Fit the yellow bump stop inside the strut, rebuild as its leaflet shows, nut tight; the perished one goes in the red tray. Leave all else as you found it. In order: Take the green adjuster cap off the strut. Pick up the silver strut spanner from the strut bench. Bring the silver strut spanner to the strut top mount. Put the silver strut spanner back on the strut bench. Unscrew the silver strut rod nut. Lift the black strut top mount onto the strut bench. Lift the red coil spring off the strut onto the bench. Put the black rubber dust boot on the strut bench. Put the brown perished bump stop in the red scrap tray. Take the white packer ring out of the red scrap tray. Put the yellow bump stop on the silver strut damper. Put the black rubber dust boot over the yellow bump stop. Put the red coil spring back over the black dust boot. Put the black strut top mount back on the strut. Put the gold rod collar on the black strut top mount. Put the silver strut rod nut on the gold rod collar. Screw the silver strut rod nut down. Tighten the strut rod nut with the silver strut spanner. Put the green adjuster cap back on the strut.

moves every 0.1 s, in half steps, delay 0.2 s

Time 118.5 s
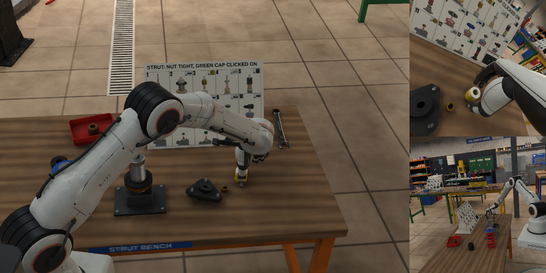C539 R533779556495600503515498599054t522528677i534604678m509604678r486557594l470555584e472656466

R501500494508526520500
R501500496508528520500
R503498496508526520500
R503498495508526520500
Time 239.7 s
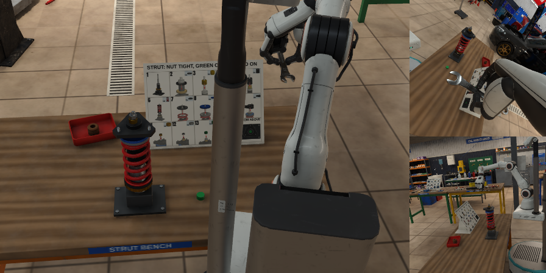C539 R558696583504600500400504497003t525547655i526582656m509562596r486559584l470557577e563626489

R447498489500494498500
R431498486500492498500
R410500479500490498500
R399500475500488500500
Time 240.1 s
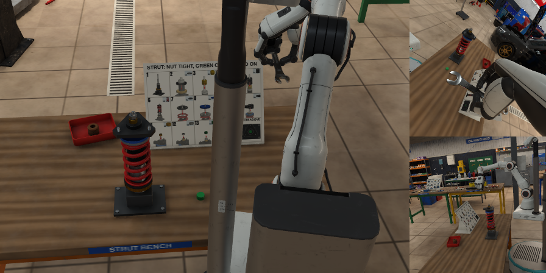C539 R552697582504600500400504495003t525547655i526582656m509562596r486559584l470557577e560625488

R393498474500488500500
R395498476500488500500
R395498476500488500500
R393498476500488500500
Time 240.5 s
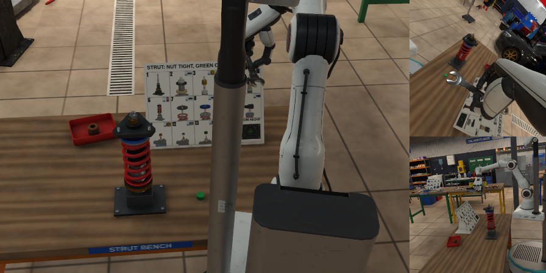C539 R531697577506600500401506486003t525547655i526582656m509562596r486559584l470557577e553623485

R397496476500488500500
R395494476502488502500
R393494474502488502500
R395494474500488500500
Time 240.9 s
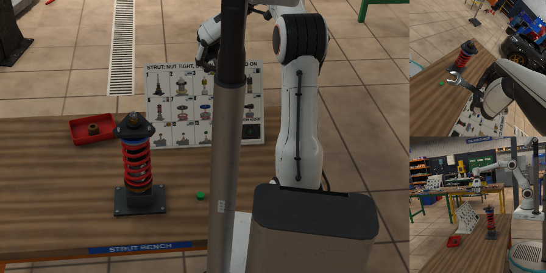C539 R508697573508600500403508477003t525547655i526582656m509562596r486559584l470557577e547623483

R395496474500488500500
R395498474500488502500
R395498474502488502500
R395496476502488502500
